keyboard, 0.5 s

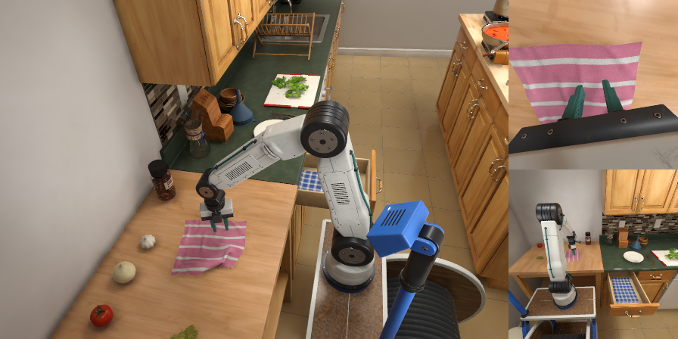R -201 962 780, 0 100 0, 100 0 10, 33. Camera 1924, -5 66 75, 100 8 0

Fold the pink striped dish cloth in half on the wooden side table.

> d22 r12 s70 q53 x6
